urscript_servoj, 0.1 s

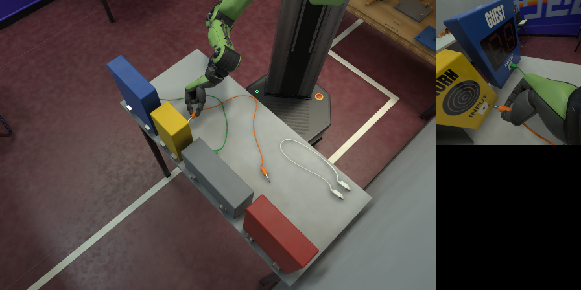R joints 3 35 116 -99 137, 485 -412 78, 70 -3 -71, -36 -87 -33, 3, tips 15 34 124, 16 58 125, 7 44 64, -10 43 57. Torso joints 680. Camera 1059 -226 1029, -43 -8 -90, -13 99 -3
servoj([0.0554, 0.6104, 2.0276, -1.7234, 2.3989])
rq_move(248)
set_thumb([0.015, 0.034, 0.124])
set_index([0.016, 0.058, 0.125])
set_middle([0.007, 0.044, 0.064])
set_ring([-0.010, 0.043, 0.057])
set_torso([0.680])

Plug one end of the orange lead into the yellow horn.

servoj([0.1555, 0.5141, 1.9347, -1.8023, 2.4831])
rq_move(254)
set_thumb([0.017, 0.041, 0.122])
set_index([0.017, 0.052, 0.123])
